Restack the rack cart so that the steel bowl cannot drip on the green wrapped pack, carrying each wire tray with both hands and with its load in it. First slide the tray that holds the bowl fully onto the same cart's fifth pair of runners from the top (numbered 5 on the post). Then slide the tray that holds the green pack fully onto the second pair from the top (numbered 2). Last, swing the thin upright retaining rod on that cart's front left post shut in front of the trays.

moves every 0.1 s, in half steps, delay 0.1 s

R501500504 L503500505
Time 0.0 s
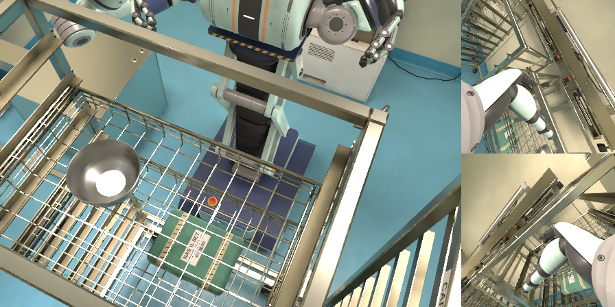C560 R465645417575515435436490424096t515488623i521606624m504606625r487607622e390699467 L546623380416511447446473580096t515512623i521394624m504394625r487393622e639643470

R494502506501500496500t500503501i500497501m500496500r500496500 L505502504501500503500t500497501i500503501m500504500r500504500
R479508512505500491500t500507501i500493501m500493500r500493500 L507512504504500508500t500493501i500507501m500507500r500507500e498494468
R454520519510498482500t500510501i500490501m500490500r500490500 L511524504510500514500t500490501i500510501m500510500r500510500e511510453
R432532525515498473500t500511500i500490500m500489500r500490500 L518538503516500522500t500489500i500510500m500511500r500510500e518524449
R418540529518498468500t500506501i500498500m500498500r500494500 L520548504519500525500t500494501i500502500m500502500r500506500
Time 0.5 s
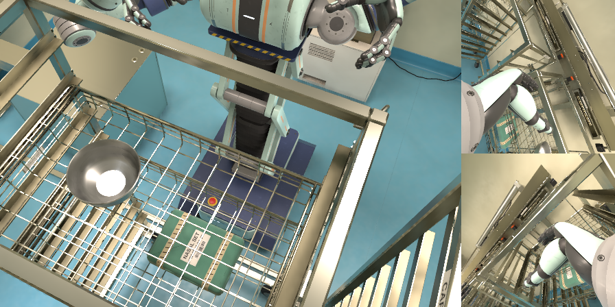C560 R460648418576512436436496423088t515495624i521598626m504599625r488599622e388704472 L547626380415509448448467579088t515505624i521402626m504401625r488400622e641646467

R419540531519498466500t501522501i500489501m500494500r500495500e496598580 L519550506519500527500t500478501i500511501m500506500r500505500
R428542528518498464500t500502500i500498500m500498500r500499500 L522552505521500526500t500498500i500502500m500502500r500502500
R445542523520500464500t500506500i500496500m500497500r500498500 L524552503521498526500t500494500i500504500m500503500r500502500
R459542517521500467500t501520496i500487499m500491499 L525554501523498526500t501481497i500512499m500509499
R470540516521500467500t500495499i500501499m500499500 L525554501522498524500t500505499i500499499m500501500
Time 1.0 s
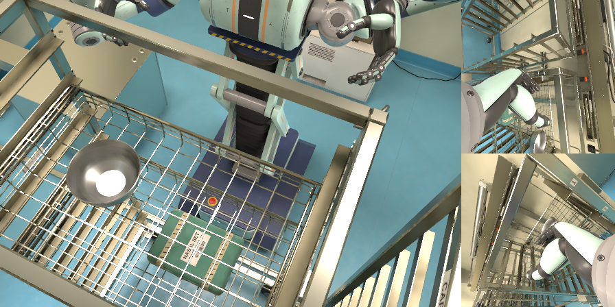C560 R440660425578498438442532425066t515509625i521589626m504591625r488592622e386725492 L552640380415497448460440569066t515491625i521411626m504409625r488408622e649660462

R474542515519500466500 L525554500522498524500
R479542514519502466500 L527554500523496522500e507524492
R481542515521502467500i500503500 L530554499524496522500i500497500e508520502
R481540513521504467500 L533554496524496522500e505516506
R484540512521504467500 L537554490524496522500
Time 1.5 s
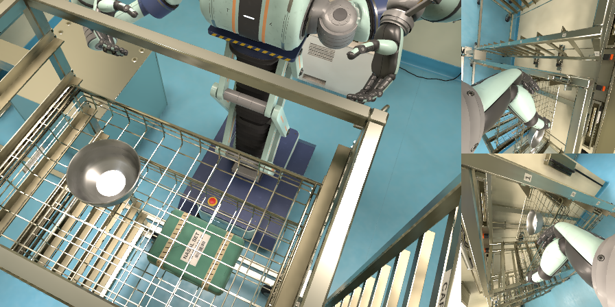C560 R433671428575485435455560434072t515504624i521590625m504590625r488591622e391737500 L558654379417490445474420554072t515496624i521409625m504410625r488409622e653672464

R486540512521504467500 L539556489525496520500
R486540510520504469500e527538508 L537554489525496520500
R487542508520504469500 L534554492525496520500
R489540509521504467500 L530554493525494520500
R491540510521506467500 L526554496526494519500e499488491
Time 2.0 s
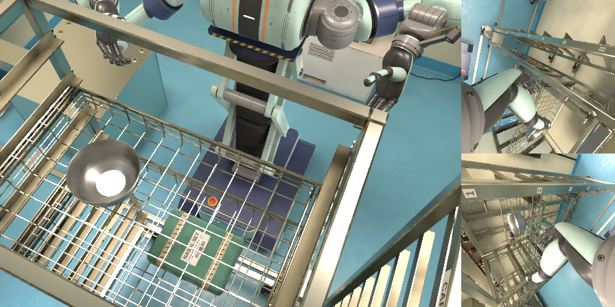C560 R429680429567477430472580447072t515503624i521590625m504591625r488591622e398747505 L566668376421487440488407536072t515497624i521409625m504409625r488409622e653679473

R491540508521506467500 L522554496526494519500e499480491
R491540508520506469500 L520552498526494519500
R492540506520508469500 L517554499526494519500
R492540506520508469500 L515554500528494519500
R494542506523508467500 L512554502528494519500
